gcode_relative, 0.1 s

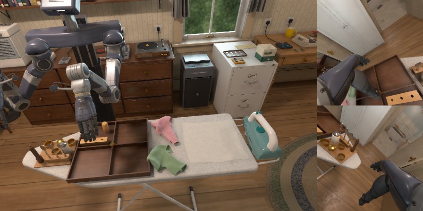R 384 -362 1036, 0 0 -100, 100 0 0, 96, tips 15 -12 123, 21 106 124, 4 106 125, -13 107 122, -28 104 102. L 614 40 1079, 0 0 -100, -100 0 0, 96, tips 15 12 123, 21 -106 124, 4 -106 125, -13 -107 122, -28 -104 102. Base. Camera 1225 228 1649, -76 15 -64, 23 97 -5

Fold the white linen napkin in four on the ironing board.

T1 G91 G1 X-0.4 Y0.0 Z12.4
T2 G91 G1 X-0.6 Y0.0 Z12.0
